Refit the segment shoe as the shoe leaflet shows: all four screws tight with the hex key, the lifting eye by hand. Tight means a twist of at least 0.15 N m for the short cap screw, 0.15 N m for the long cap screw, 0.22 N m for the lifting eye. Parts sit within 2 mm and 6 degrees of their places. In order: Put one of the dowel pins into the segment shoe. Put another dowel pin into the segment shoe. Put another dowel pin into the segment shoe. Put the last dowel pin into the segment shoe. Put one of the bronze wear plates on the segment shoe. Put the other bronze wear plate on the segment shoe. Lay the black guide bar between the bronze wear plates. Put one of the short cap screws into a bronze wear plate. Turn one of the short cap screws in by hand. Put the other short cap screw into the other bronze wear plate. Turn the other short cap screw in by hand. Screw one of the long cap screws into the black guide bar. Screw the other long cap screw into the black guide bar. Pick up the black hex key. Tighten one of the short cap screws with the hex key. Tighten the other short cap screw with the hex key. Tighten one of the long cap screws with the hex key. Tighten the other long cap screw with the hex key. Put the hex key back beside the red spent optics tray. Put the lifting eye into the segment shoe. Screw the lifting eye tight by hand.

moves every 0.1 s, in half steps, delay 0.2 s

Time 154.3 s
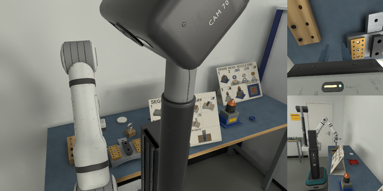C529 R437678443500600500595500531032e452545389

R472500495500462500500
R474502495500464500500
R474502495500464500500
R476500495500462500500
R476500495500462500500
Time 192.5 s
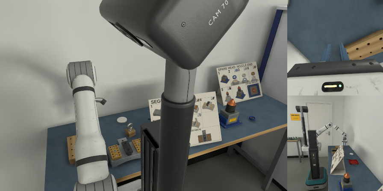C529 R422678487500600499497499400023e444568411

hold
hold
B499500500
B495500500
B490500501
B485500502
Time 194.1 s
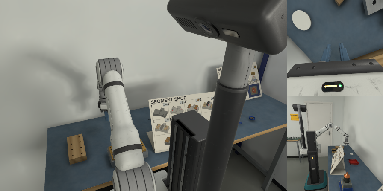C529 R446678498500600500500500400023e469569423

B448499505
B448499504
B448499504
B449498504
B450498503
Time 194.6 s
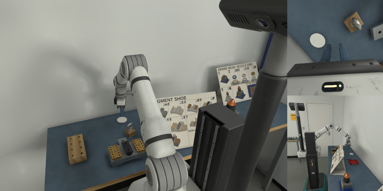C529 R466678508500600500501500400023e493569434

B452498501
B454498500
B457498500
B460498499
B464498497
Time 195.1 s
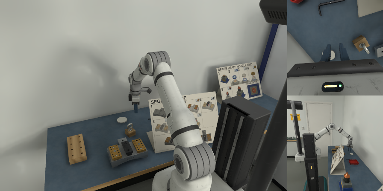C529 R489678519500600500504500400023e515569445

B468498496
B472498496
B477497495
B483497495
B488497494
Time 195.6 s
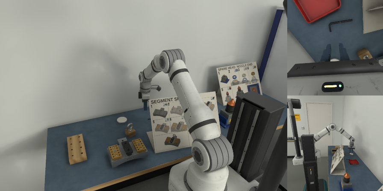C529 R502678526500600500505500400023e531569453

B492497495
hold
hold
hold
hold
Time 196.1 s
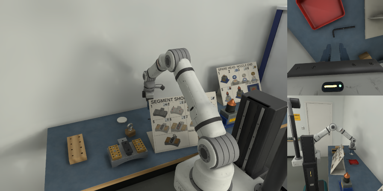C529 R509678529500600500505500400023e536569456

hold
R500498500500494500497 B500500500
R500498500500488500500
R500496502500482500500
R502496504500476500500
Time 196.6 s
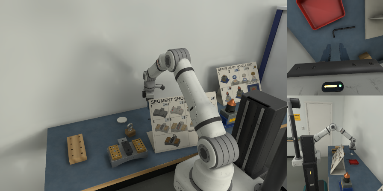C529 R509678529500600500507500400023e536569456

R502496504500470500500
R502494502500466500500
R502494504500464500500
R502494504500464500500
R502494504500464500500
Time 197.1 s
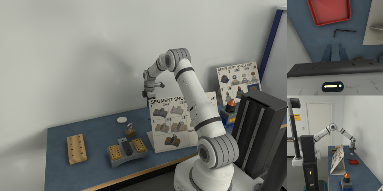C529 R509677530500600500531500405020e537569456

R502492504500464500500
R502492504500464500500
R502494504500464498500
R502494504500462498500
R500494502500462500500
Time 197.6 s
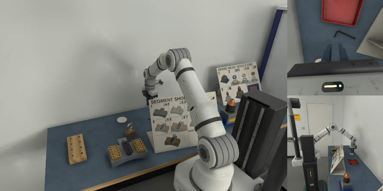C529 R510675531499600500561500421020e537569456

R502494502500464500500
R502494504500464500500
R500494504500464500500
R500494502500464500500
R500494502500464500500
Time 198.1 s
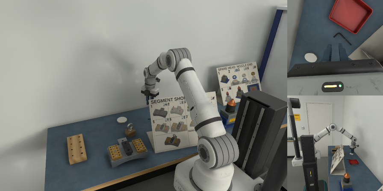C529 R510674532500600500585500447020e537569456

R500494502500464500500
R500496500500462500500
R498494500500462500500
R498494500500464500500
R498494500500464500500
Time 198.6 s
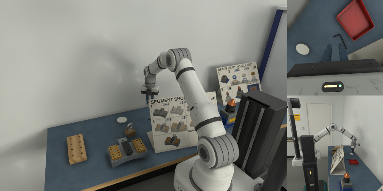C529 R510672533500600500598500479020e538569456

R498494500500464500500
R496494500500464500500
R496496498500464500500
R496496498500462498500
R496496498502462498500
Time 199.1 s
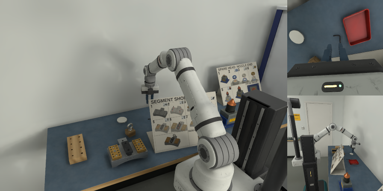C529 R510671533500600500599500510020e537568456

R496500498500464500500
R498506498500464500500
R500512500500464500500
R500516500500464500500
R502518500500464500500
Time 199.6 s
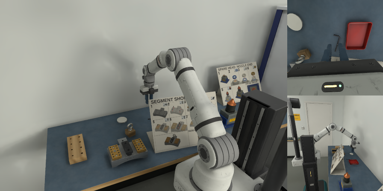C529 R509671532500600500588500547020e537568455

R502520500500464500500
R502520500500462500500
R500522500500462500500
R500522500500464500500
R500520500500464500500
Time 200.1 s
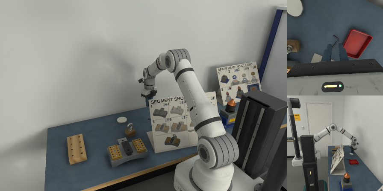C529 R509675532500600500570500572020e537570457

R502520500500464500500
R502520500500464500500
R502522500502464500500
R502522500502464500500
R502520500500464500500
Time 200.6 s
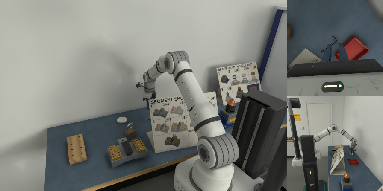C529 R509681532500600499537501593020e536573459

R500518500500464500500
R500518500500466500500
R500516500500472500500
R502516500500476500500
R502522500500482500500
